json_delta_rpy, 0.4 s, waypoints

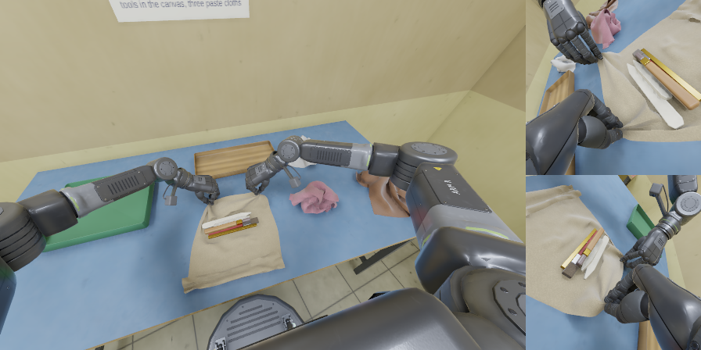R 477 -117 62, 14 0 -99, 3 100 0, 0, tips 15 39 125, 21 50 126, 4 49 126, -13 47 122, -27 49 109. L 508 58 19, 1 0 -100, -4 100 0, 0, tips 14 -36 126, 22 -48 125, 4 -49 126, -12 -47 122, -28 -49 109. Base. Camera 84 -23 600, 64 -19 -74, -27 -96 1

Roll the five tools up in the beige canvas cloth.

{"right": {"position": {"x": -8.8, "y": 12.9, "z": 4.0}, "rotation": {"roll": 0.4, "pitch": -1.4, "yaw": 0.0}, "thumb": {"thumb_x": 1.6, "thumb_y": 13.8, "thumb_z": -5.0}, "index": {"index_x": -1.0, "index_y": -8.1, "index_z": -3.0}, "middle": {"middle_x": 0.3, "middle_y": -4.0, "middle_z": -2.0}, "ring": {"ring_x": 0.0, "ring_y": -0.1, "ring_z": 0.0}, "little": {"little_x": 0.1, "little_y": 0.0, "little_z": 0.0}}, "left": {"position": {"x": -13.1, "y": 8.9, "z": 20.0}, "rotation": {"roll": -0.1, "pitch": -3.5, "yaw": 0.0}, "thumb": {"thumb_x": 2.5, "thumb_y": -15.5, "thumb_z": -4.8}, "index": {"index_x": -1.5, "index_y": 5.7, "index_z": -2.5}, "middle": {"middle_x": 0.4, "middle_y": 4.0, "middle_z": -2.0}, "ring": {"ring_x": 0.0, "ring_y": -0.2, "ring_z": 0.0}, "little": {"little_x": 0.2, "little_y": -0.7, "little_z": 0.0}}, "base": {"forward": 0.3, "left": 0.0, "turn_left": 0.0}}
